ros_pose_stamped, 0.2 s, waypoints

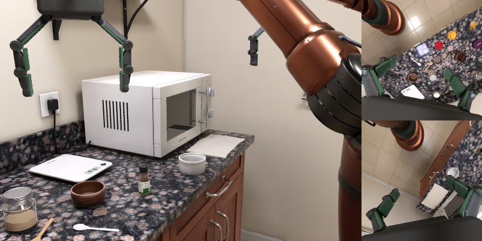R 502 91 351, 0 0 -100, 0 100 0, 138. L 203 659 340, 0 0 -100, 0 100 0, 138. Camera -358 656 429, 93 -29 -24, -30 -96 0
right_pose: {position: {x: 0.5021, y: 0.0910, z: 0.3506}, orientation: {x: 0.000, y: -1.000, z: 0.000, w: 0.001}}
right_gripper: {position: 0.1380}
left_pose: {position: {x: 0.2032, y: 0.6590, z: 0.3399}, orientation: {x: 0.000, y: -1.000, z: 0.000, w: 0.000}}
left_gripper: {position: 0.1380}

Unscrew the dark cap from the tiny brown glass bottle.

right_gripper: {position: 0.0980}
left_gripper: {position: 0.0980}
